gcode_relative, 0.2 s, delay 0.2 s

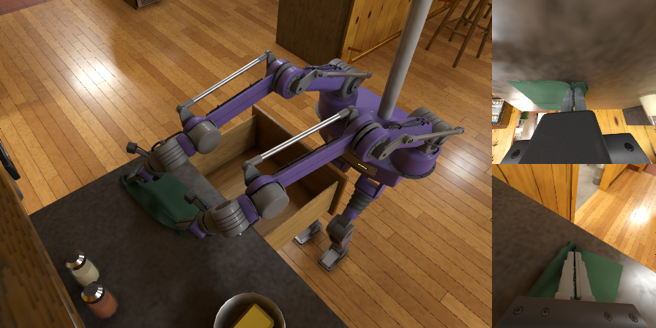R 758 -316 274, 37 -60 -71, -85 -52 0, 2. L 730 -76 274, 25 -65 -72, 93 36 0, 3. Camera 919 422 1149, -42 -49 -77, -77 64 1

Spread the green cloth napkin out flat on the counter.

T1 G91 G1 X0.0 Y0.0 Z0.0 A0.0 B0.0 C0.0 S0.0
T2 G91 G1 X0.0 Y0.0 Z0.0 A0.0 B0.0 C0.0 S5.4
